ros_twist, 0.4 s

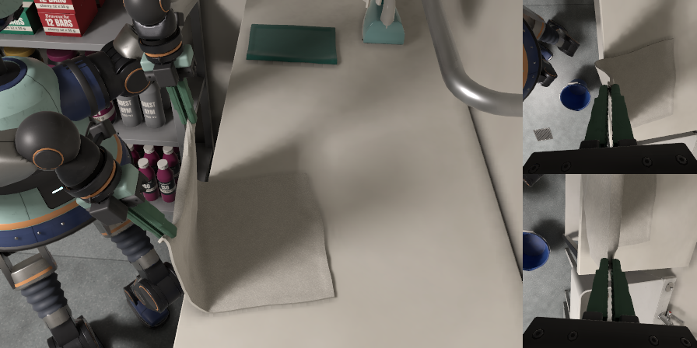R 471 62 1104, 21 39 -90, 62 66 43, 4. L 278 235 1100, 12 11 -99, 67 73 16, 4. Camera 882 -99 1692, -51 43 -74, 64 76 0

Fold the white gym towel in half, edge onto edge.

right_twist: {linear: {x: 0.119, y: 0.155, z: -0.103}, angular: {x: 0.08, y: -0.61, z: 0.49}}
right_gripper: {position: 0.000}
left_twist: {linear: {x: 0.101, y: 0.143, z: -0.107}, angular: {x: -0.47, y: 0.40, z: 0.14}}
left_gripper: {position: 0.000}
